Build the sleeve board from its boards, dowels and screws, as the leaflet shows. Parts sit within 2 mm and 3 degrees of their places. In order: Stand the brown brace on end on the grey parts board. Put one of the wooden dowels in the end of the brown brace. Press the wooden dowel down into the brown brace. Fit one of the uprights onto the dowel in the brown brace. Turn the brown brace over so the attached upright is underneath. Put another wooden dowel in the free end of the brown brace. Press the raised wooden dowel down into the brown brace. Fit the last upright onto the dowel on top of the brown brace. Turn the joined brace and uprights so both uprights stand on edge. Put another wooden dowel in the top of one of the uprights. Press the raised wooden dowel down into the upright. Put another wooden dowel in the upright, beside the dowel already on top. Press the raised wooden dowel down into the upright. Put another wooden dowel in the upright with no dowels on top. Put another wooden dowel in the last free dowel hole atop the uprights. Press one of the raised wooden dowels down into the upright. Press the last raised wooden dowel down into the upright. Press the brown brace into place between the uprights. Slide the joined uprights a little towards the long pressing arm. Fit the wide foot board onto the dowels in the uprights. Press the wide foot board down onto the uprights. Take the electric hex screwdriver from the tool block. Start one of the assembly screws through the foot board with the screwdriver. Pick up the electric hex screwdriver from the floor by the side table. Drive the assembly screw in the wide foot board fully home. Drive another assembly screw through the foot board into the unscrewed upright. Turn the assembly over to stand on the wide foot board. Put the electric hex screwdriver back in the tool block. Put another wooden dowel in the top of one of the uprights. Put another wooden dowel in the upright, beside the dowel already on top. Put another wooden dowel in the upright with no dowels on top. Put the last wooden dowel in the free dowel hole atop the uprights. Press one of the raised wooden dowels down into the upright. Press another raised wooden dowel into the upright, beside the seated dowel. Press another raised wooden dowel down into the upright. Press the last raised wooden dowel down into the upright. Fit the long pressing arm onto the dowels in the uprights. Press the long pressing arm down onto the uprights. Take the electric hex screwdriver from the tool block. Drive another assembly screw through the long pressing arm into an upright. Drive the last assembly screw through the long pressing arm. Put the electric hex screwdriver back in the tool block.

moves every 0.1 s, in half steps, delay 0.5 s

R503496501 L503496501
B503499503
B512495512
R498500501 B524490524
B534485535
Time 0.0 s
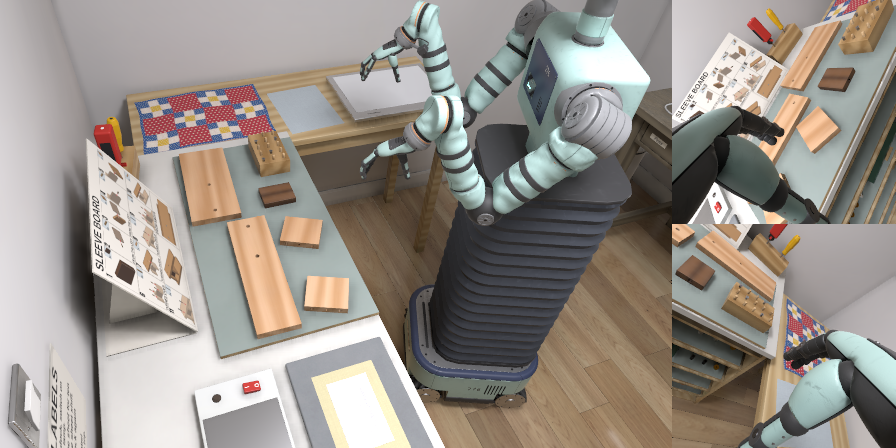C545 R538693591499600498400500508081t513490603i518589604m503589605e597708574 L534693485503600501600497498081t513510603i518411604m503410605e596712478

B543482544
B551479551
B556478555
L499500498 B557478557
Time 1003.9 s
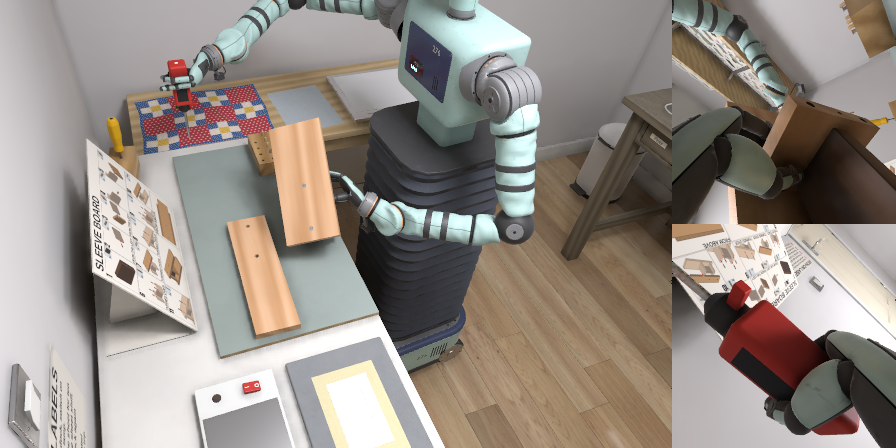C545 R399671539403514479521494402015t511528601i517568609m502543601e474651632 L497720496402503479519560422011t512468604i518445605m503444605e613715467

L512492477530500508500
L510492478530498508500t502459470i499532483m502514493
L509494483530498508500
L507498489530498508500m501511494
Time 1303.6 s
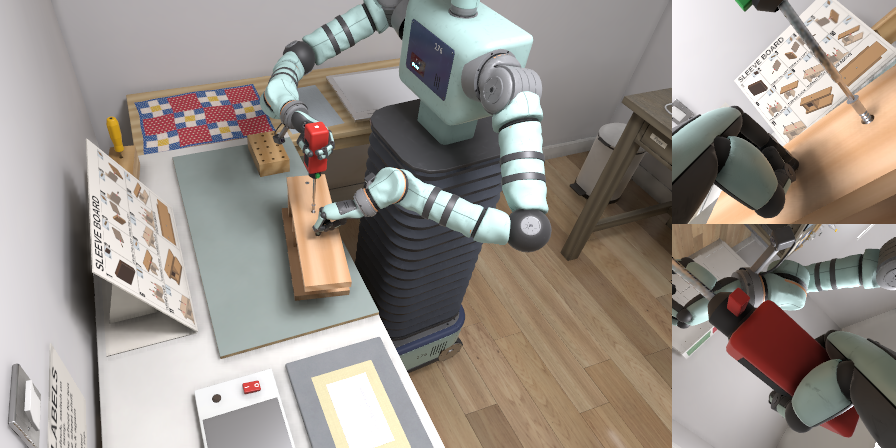C545 R492670469494508400599491493006t511534599i517554602m504549601e478678585 L498717459463593499587535536000t518463568i514456606m505463562e602688435

R490516499
hold
R492514498
R492516498
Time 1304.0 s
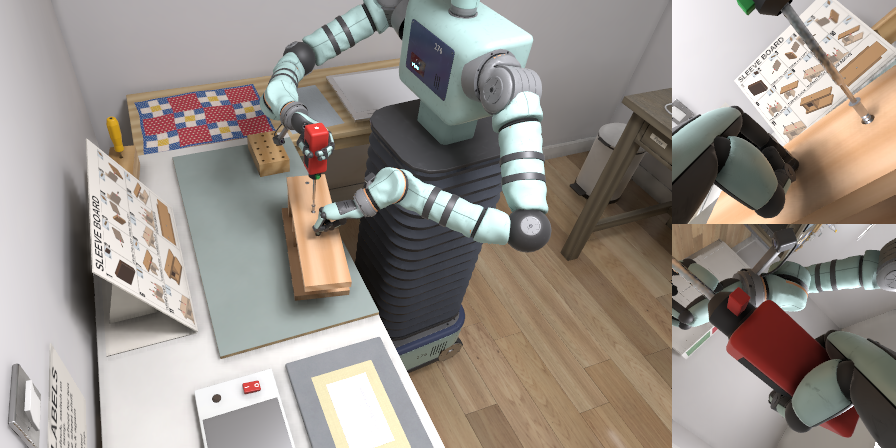C545 R492671468494508400599492494006t512534599i517554602m504549601e478679585 L498717459463593499587535536000t518463568i514456606m505463562e602688435

hold
R489514497 Li500502499
R489516497
hold
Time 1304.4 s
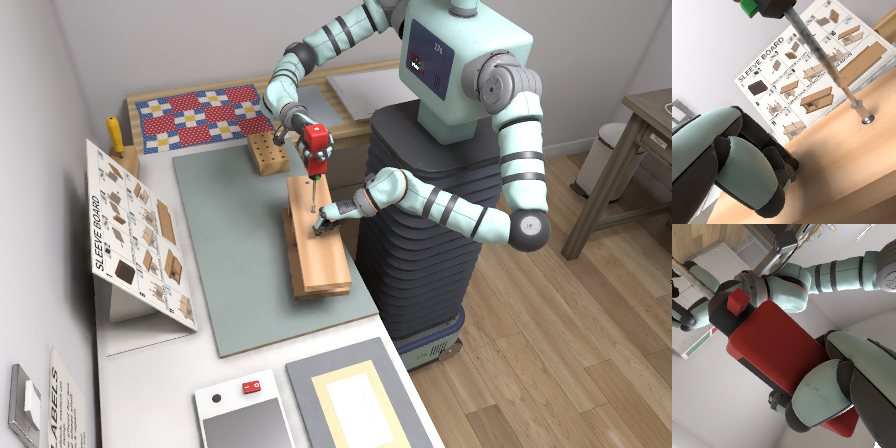C545 R492671469495508400599491494006t512534599i517554602m504549601e479679585 L498717459463593499587535536000t518463568i514456605m505463562e602688435

R490516499 Li500503499
hold
hold
R491516496
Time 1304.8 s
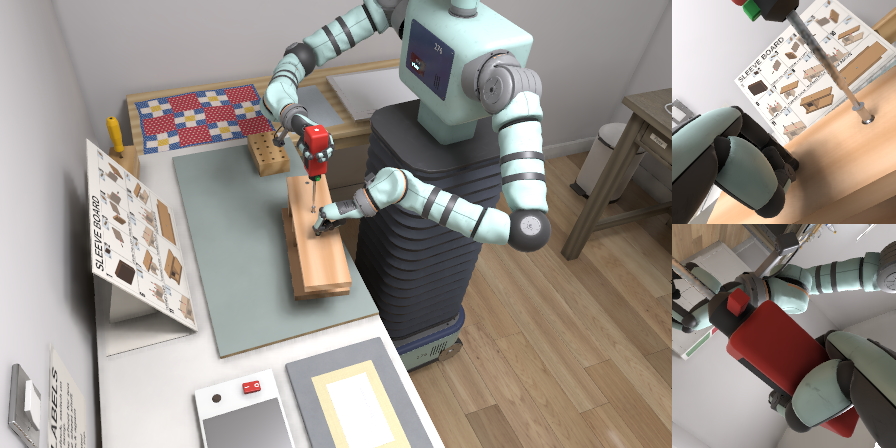C545 R492672468495508400599491494006t511534599i517554602m504549601e479679584 L498717459463593499587535536000t518463568i514456605m505463562e602688435

hold
R490516499
hold
Li501504498
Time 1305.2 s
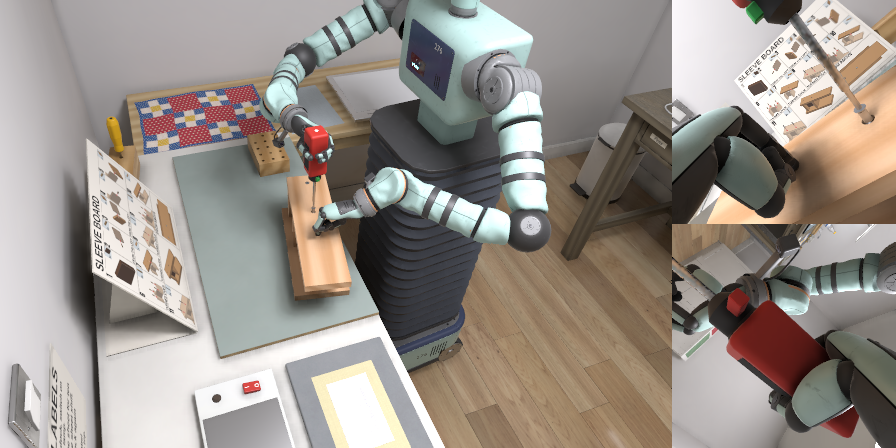C545 R492672469495508400599491495006t511534599i517554602m504549601e479679585 L498717459463593499587535536000t518463568i514457605m505463562e602688436

R489516497
hold
R492516498
hold
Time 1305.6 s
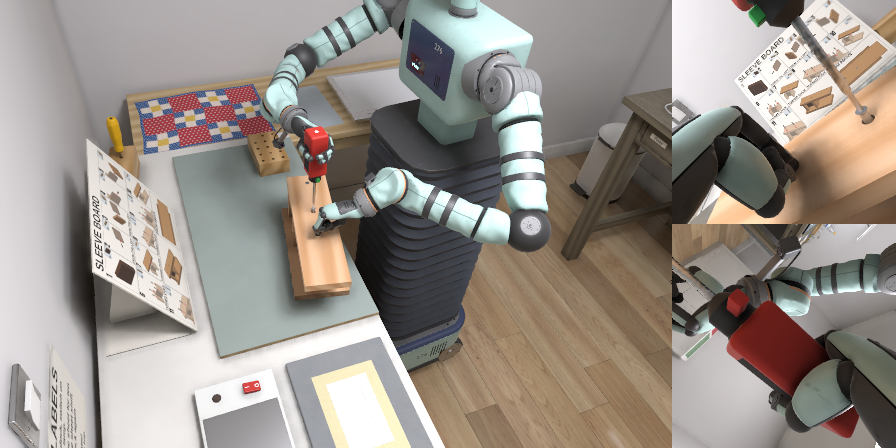C545 R492673469495508400599491495006t511534599i517554602m504549601e479680584 L498717459463593499587535536000t518463568i514457605m505463562e602688435

hold
R489516497
hold
hold
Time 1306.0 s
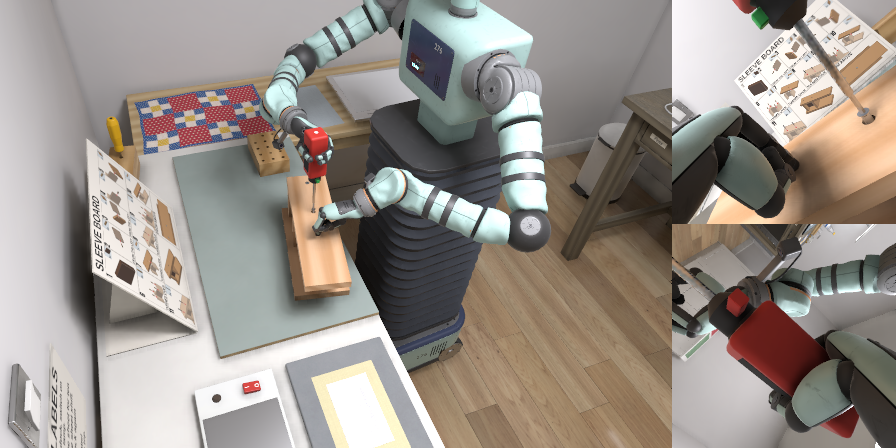C545 R493674469496508400599491495005t511534599i517554602m504549601e479680584 L498717459463593499587535536000t518463568i514457605m505463562e602688435

R492516498
hold
R489516497
R489516497
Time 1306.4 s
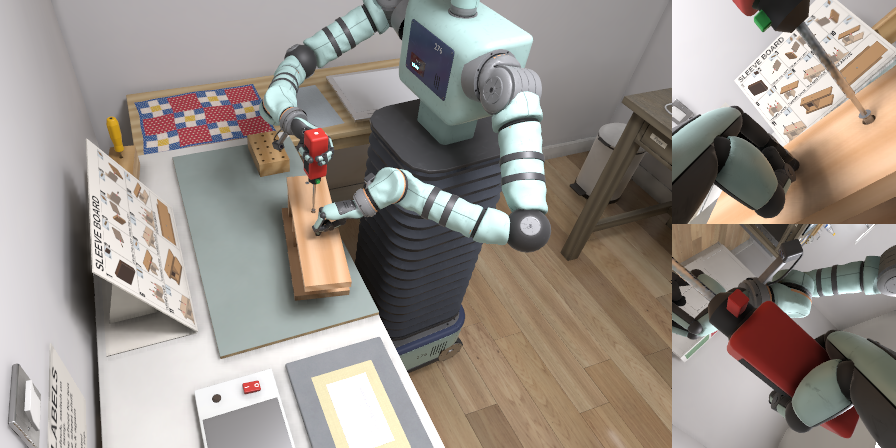C545 R492674469496508400600491495006t511534599i517554602m504549601e479680584 L498717459463593499587535536000t518463568i514457605m505463562e602688435

hold
R491516496
hold
R489516497
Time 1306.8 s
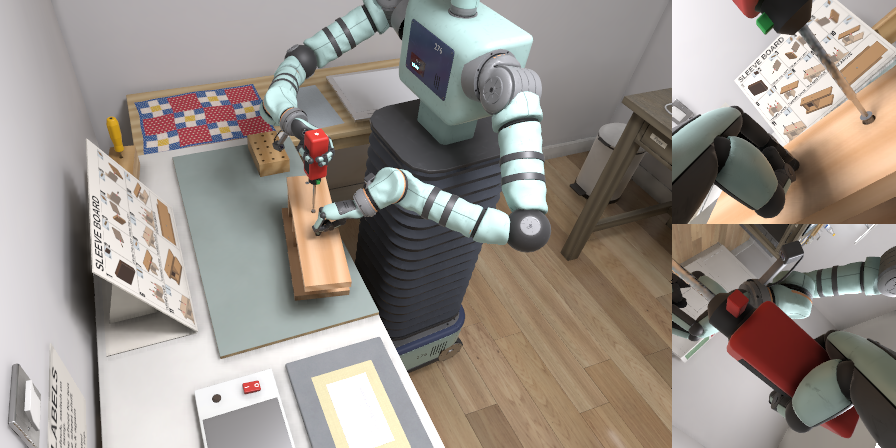C545 R492675469496508400600491495006t511534599i517555602m504549601e480681584 L498717459463593499587535536000t518463568i514457605m505463562e602688435

hold
R489516497
R491516496
R492516498
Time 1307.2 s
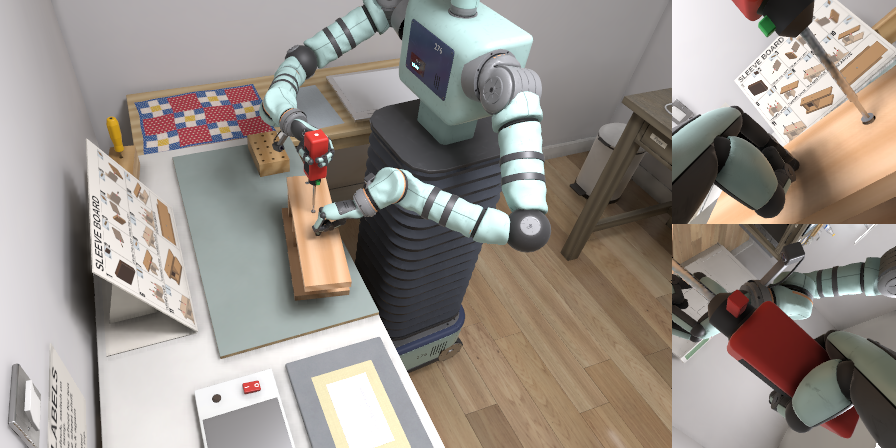C545 R493675469496508400600491496006t511534599i517554602m504549601e480681584 L498717459463593499587535536000t518463568i514457605m505463562e602688435

hold
R489516497
hold
R489518497
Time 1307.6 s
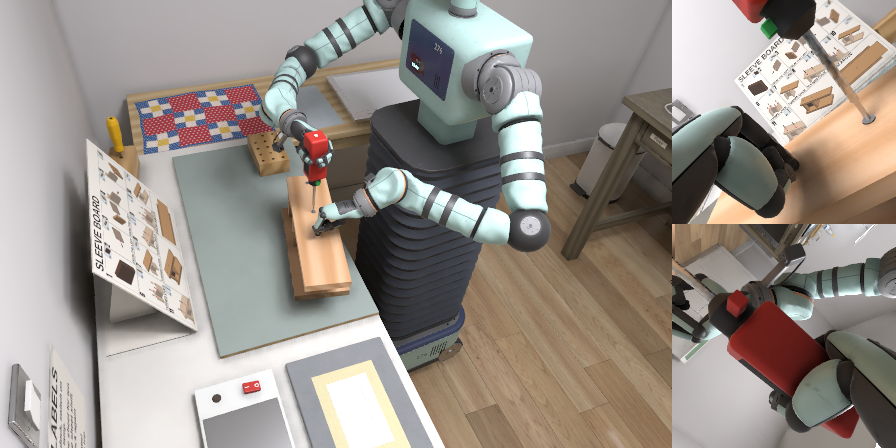C545 R493676469496508400600491496006t511534599i517555602m504549601e480681584 L498717459463593499587535536000t518463568i514457605m505463562e602688435

hold
hold
R488518495
hold
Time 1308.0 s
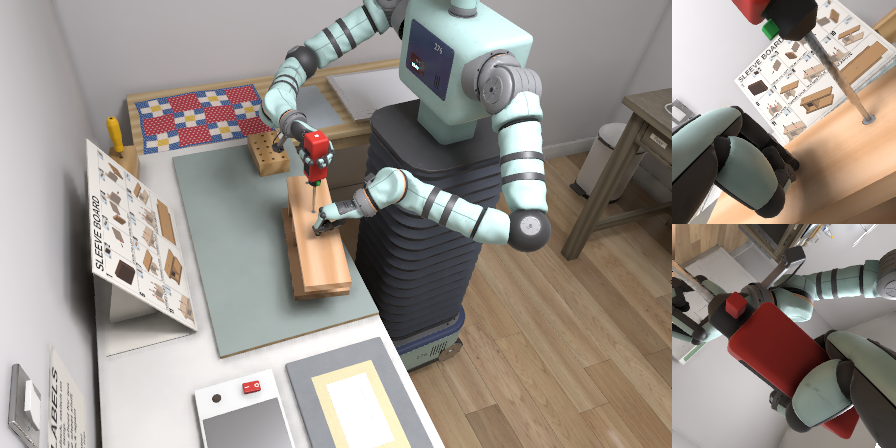C545 R493676469498508400600491497005t511534599i517555602m504550601e480681584 L498717459463593499587535536000t518463568i514457605m505463562e602688435

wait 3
R489514497
R489510497
R489506497
R489500497
R492494498
R494488497
R495480499 L498522501
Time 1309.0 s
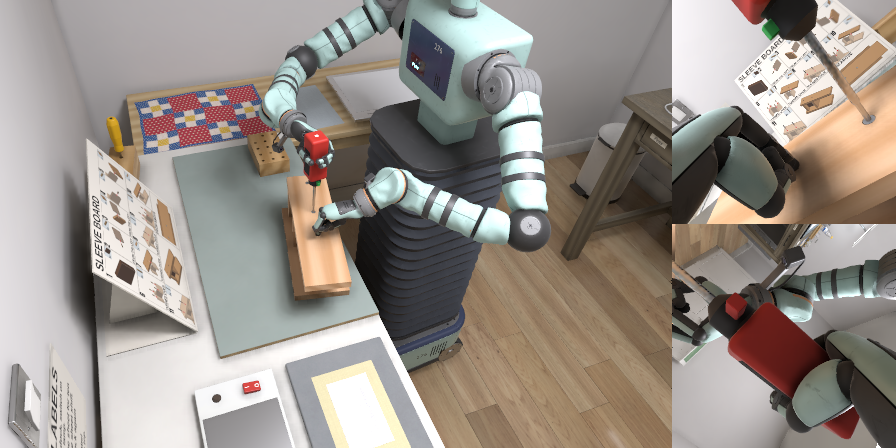C545 R493676469497508400600491497006t511534599i517555602m504550601e480681584 L498717459463593499587535536000t518463568i514457605m505463562e602688435

R496474500 L501520502
R496470500 L502520503
R499480503 L502518503
R498482501t505527483 Li499500500
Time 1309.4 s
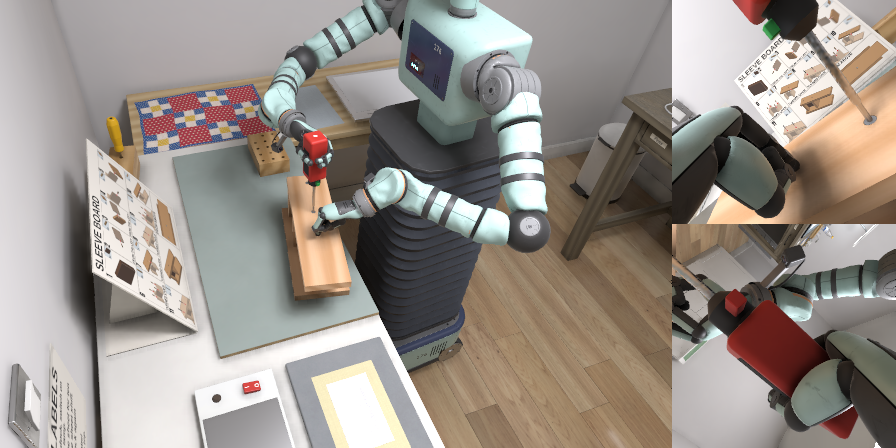C545 R492675468497507400600492497006t514534599i518555602m505550601e480681584 L497717459463593499587534536000t518463568i514459605m505463562e602688435

R498486501 Li499499500
R498490501 L499520503
R498492501
R498494501 Li499498500
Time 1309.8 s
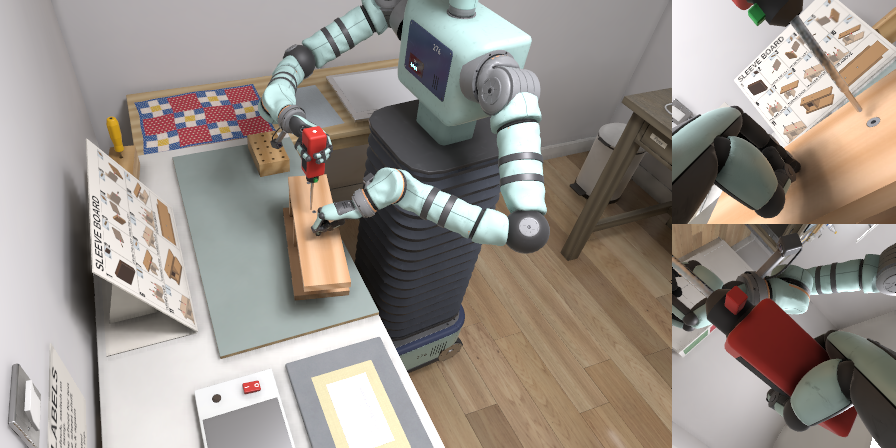C545 R492671468494506400599492494006t514534599i518554602m504549601e478679585 L497717459464593499587534536000t518463568i515460605m505463562e602688435

R498496501
Li499498500
hold
Li499497500
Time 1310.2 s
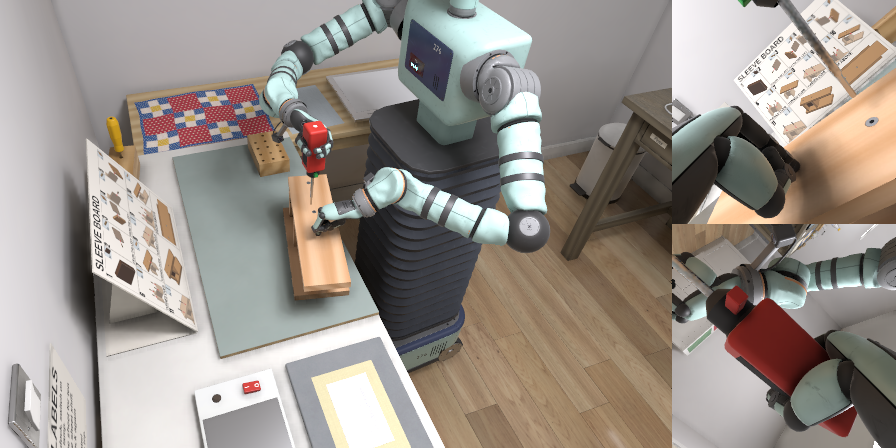C545 R491668468493506400599493492006t514534599i518554602m504549601e478677585 L497717459464593499587534536000t518463568i514459605m505463562e602688435

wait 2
R495496503t506527483 L498516501i499497500
R491494508502502499500 L498512501i499497500
R485490514502504499500 L499504503i499497500
R482486520500506500500 L501494502i499496500
R477484528501508497500 L505480504
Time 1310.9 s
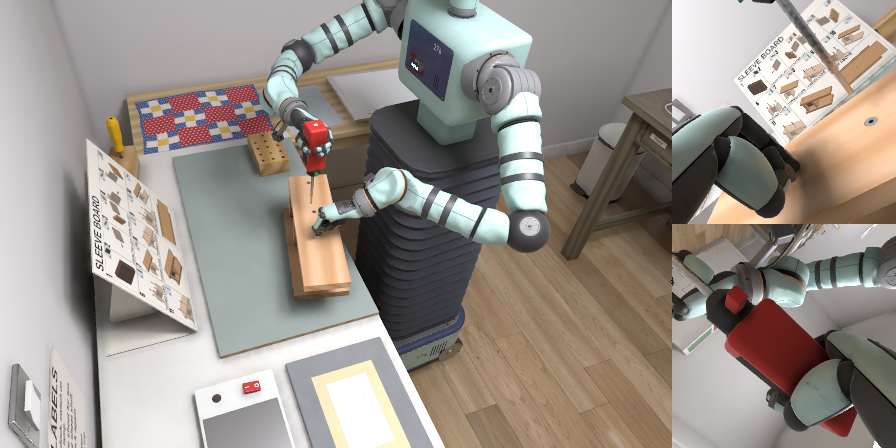C545 R492668468493506400599493492006t514534599i518554602m504549601e477677585 L497717459464593499587534536000t518463568i514458605m505463562e602688435

R469482534501510497500 L510466508
R460484542500512500500 L520464514i499500500
R454486548500516500500 L528472521i500501500
R449492548502518499500 L535484524
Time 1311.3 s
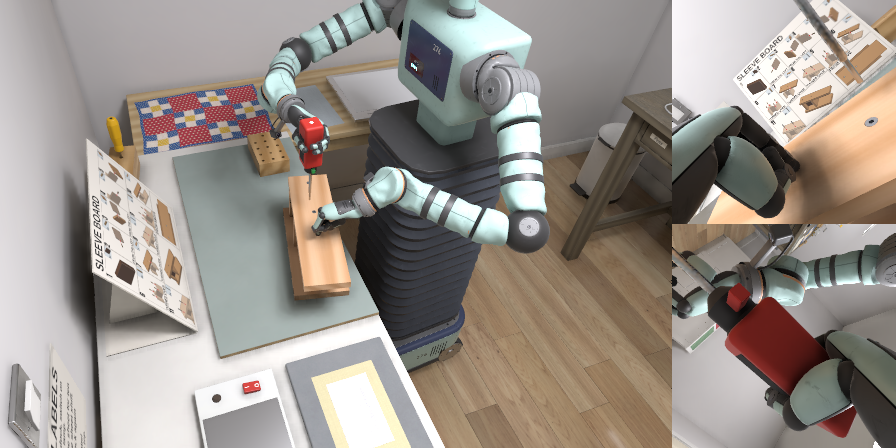C545 R488666471490507401599492489006t516533600i518554602m504549601e476676588 L497716459465594499587533536000t518463568i514459605m505463562e602688435

R446498546502520499500 L536494525
R445498544500520500500 L536500523e523498503
R446500543500520500500 L536502523
R446502543500520500500 L536504523
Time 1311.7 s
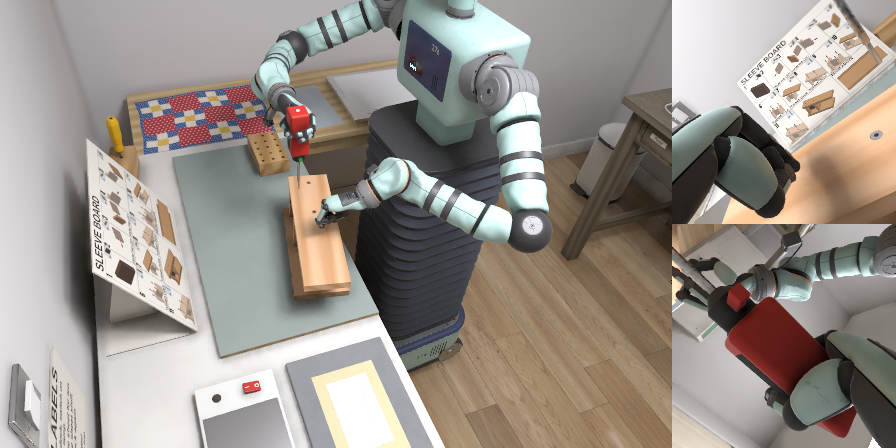C545 R479664479480507402597491479006t516533600i518554602m504549601e474674598 L501710461465594499587533536000t518463568i514459605m505463562e604685434

R447500547500520500500 L538506522
R448500546500522500500 L536512523
R448502546501522502500 L534518522e534524526
R449502544500520500500 L528526521
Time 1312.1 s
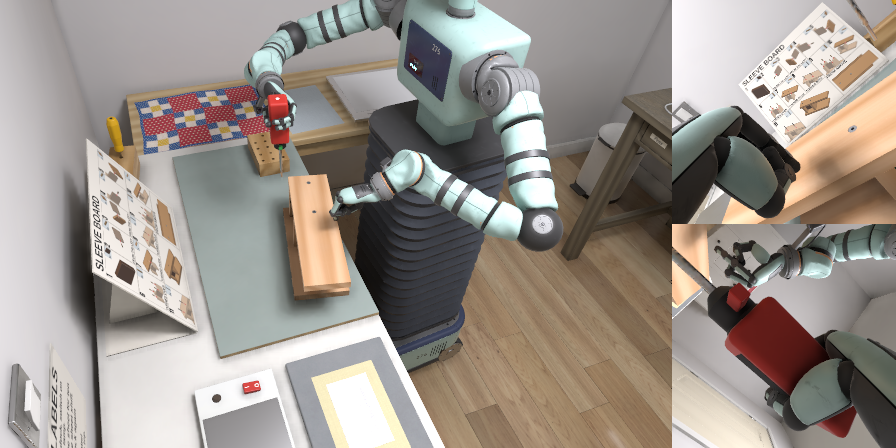C545 R465664489465508407593491465006t516533600i518554602m504549601e473673609 L509710466465594499587533536000t518463568i514459605m505463562e610685435

R448500542500520500500 L523532519
R446502543500522500500 L518532515
R445504541500522500500 L514530512
R443504541500522500500 L513524511
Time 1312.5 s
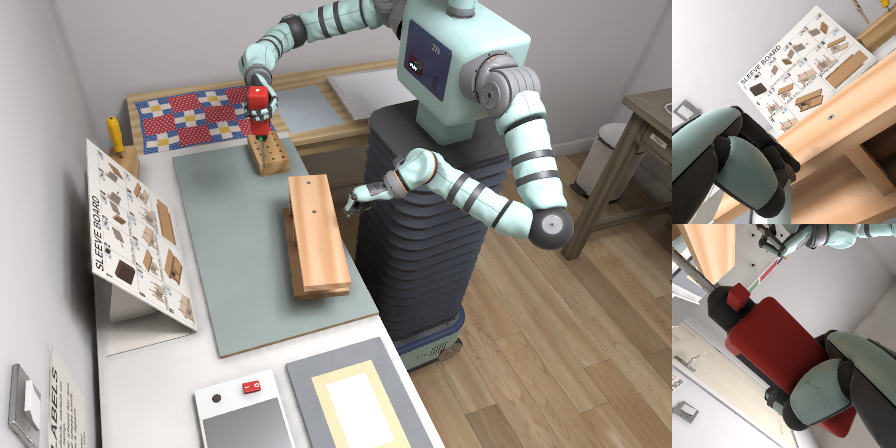C545 R451665500449508414585491449006t516533600i518554602m504549601e474672618 L517714471465594499587533536000t518463568i514459605m505463562e617688439

R442504539502524499500 L511516510
R445504537502524499500 L507510508
R449506535500524500500 L504506502
R448506533500526500500 L503502501
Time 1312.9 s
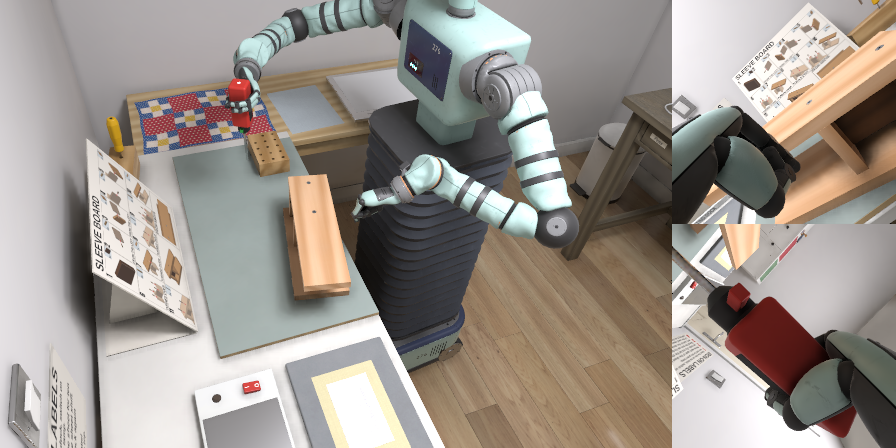C545 R440666508438507422577491437006t516533600i518554602m504549601e475671625 L520720474465594499587533536000t518463568i514459605m505463562e622692444

R448504530500526500500
R450504529500526500500
R451504527500524500500
R451504527502524499500
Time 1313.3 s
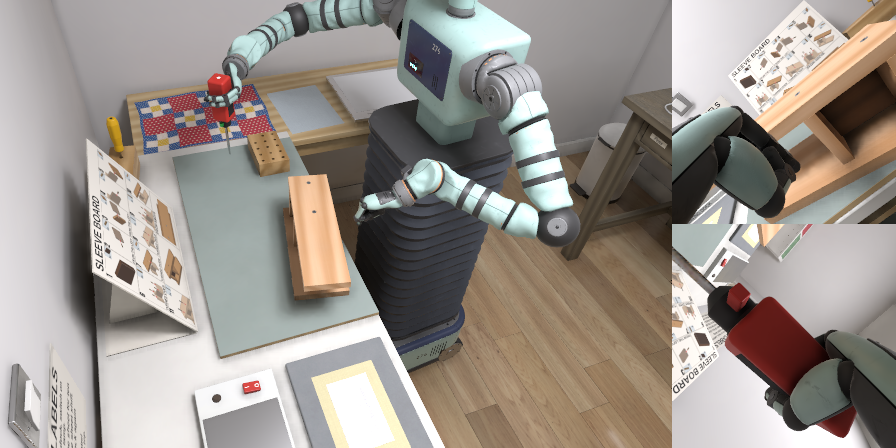C545 R426668517425508435565491424006t516533600i518554602m504549601e475669629 L522724475465594499587533536000t518463568i514459605m505463562e624694445

R450506525502526499500
R450504525500526500500
R452504526500524500500
R458504523502522499500
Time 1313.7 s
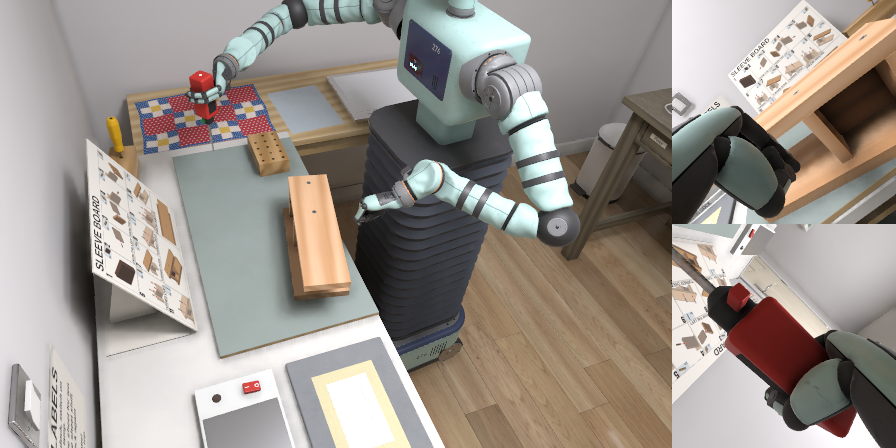C545 R414670524414507450549491413006t516533600i518554602m504549601e474663630 L522724475465594499587533536000t518463568i514459605m505463562e624694446

R464502519502518499500
R473500513500514500500
R480500509499512498500
R488498507501508497500
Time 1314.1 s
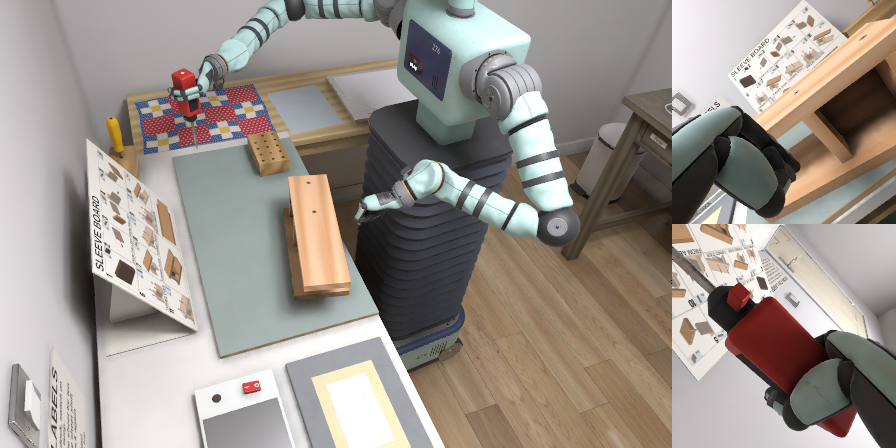C545 R402672530406507468532491406006t516533600i518554602m504549601e472657628 L522724475465594499587533536000t518463568i514459605m505463562e624694445

R496496505502506499500
R499496503
hold
hold
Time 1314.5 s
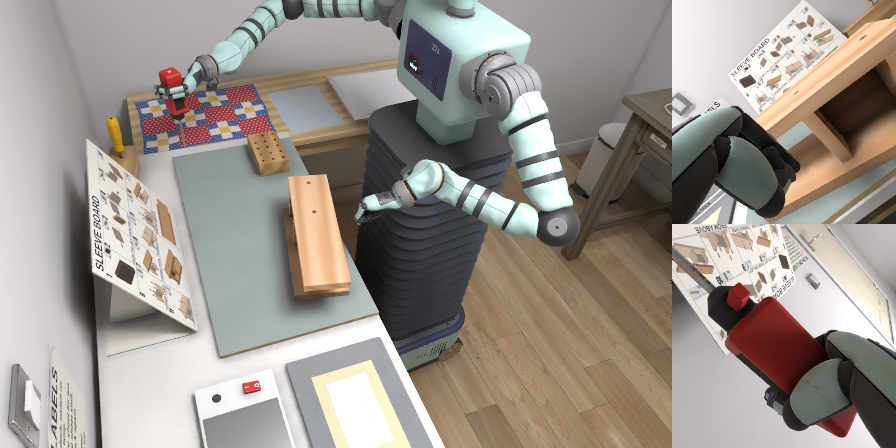C545 R394673533403507479521491403006t516533600i518554602m504549601e471656626 L522724475465594499587533536000t518463568i514459605m505463562e624694446

hold
R503496501499500498500
hold
L503498498
